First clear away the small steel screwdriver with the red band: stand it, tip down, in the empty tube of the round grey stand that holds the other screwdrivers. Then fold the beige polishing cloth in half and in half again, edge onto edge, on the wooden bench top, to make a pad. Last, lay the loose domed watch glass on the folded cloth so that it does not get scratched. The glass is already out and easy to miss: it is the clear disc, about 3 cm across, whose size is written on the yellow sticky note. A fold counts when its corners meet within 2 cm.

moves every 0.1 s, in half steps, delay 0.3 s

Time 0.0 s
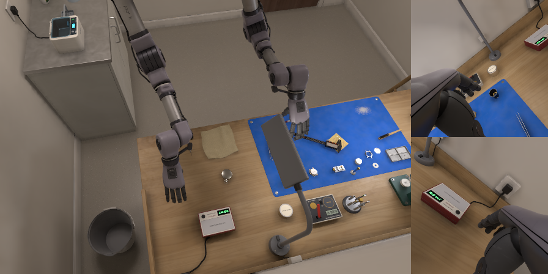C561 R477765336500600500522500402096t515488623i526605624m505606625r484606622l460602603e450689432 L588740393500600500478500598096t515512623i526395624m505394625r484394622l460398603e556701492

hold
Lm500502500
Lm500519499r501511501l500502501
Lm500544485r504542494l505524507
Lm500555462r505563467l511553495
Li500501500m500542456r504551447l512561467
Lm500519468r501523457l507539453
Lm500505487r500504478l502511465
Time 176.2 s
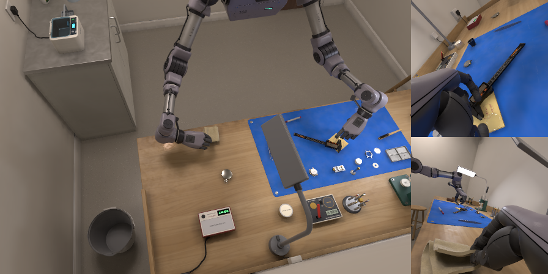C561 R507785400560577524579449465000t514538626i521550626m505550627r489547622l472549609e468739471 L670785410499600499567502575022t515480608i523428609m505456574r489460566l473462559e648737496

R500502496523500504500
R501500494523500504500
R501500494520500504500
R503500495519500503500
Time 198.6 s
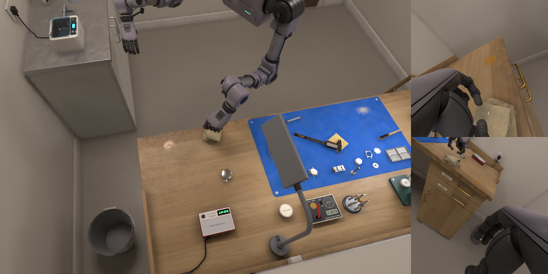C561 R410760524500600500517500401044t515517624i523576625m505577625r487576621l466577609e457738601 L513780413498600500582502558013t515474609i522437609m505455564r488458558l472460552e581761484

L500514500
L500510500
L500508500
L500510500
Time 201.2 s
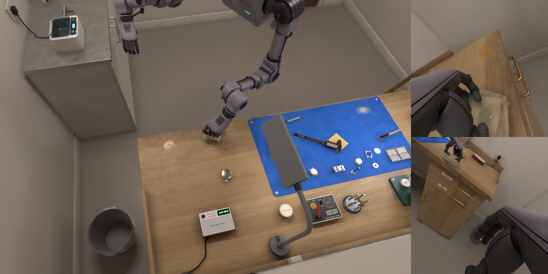C561 R410760524500600500517500401044t515517624i523576625m505577625r487576621l466577609e457738601 L514788413498600499582502558022t515479608i523429610m505456574r489460566l473462560e584761486

L516434516
L528432524
L534440530
L532452529
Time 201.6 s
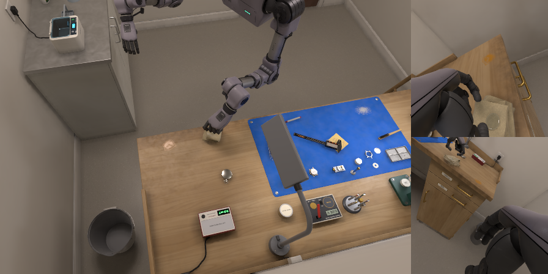C561 R410760524500600500517500401044t515517624i523576625m505577625r487576621l466577609e457738601 L514779413498600499582502558022t515479608i523429610m505456574r489460566l473462560e582761485

L525464525501500498500
L516476516
L509486509
hold
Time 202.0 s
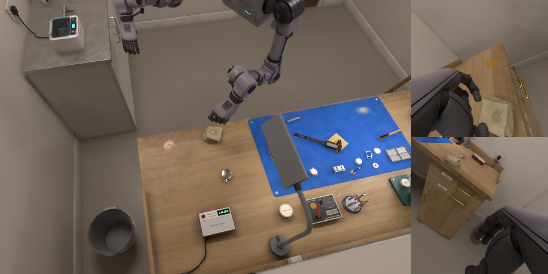C561 R410760524500600500517500401044t515517624i523576625m505577625r487576621l466577609e457738601 L521766419498600499582502558022t515479608i523429610m505456574r489460566l473462560e585761485

L500500500
hold
hold
hold
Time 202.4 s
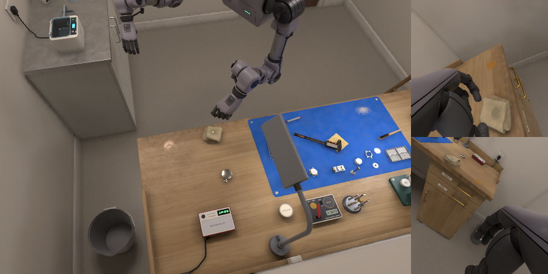C561 R410760524500600500517500401044t515517624i523576625m505577625r487576621l466577609e457738601 L523763421499600499582502558022t515479608i523429610m505456574r489460566l473462560e585761485

hold
hold
hold
hold
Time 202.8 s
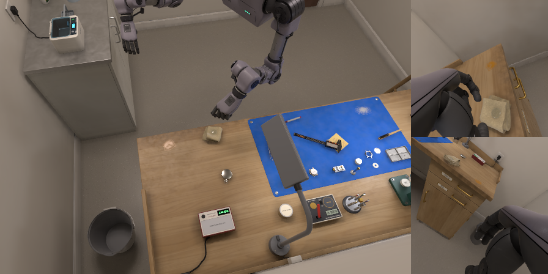C561 R410760524500600500517500401044t515517624i523576625m505577625r487576621l466577609e457738601 L523763421499600499582502558022t515479608i523429610m505456574r489460566l473462560e585761485

hold
hold
hold
hold
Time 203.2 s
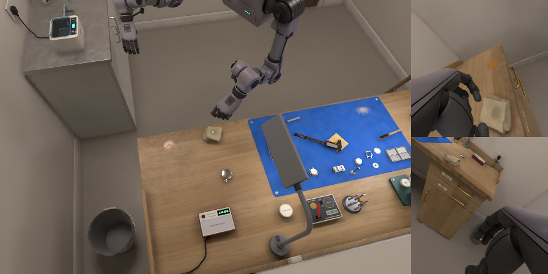C561 R410760524500600500517500401044t515517624i523576625m505577625r487576621l466577609e457738601 L523763421499600499582502558022t515479608i523429610m505456574r489460566l473462560e585761485

done
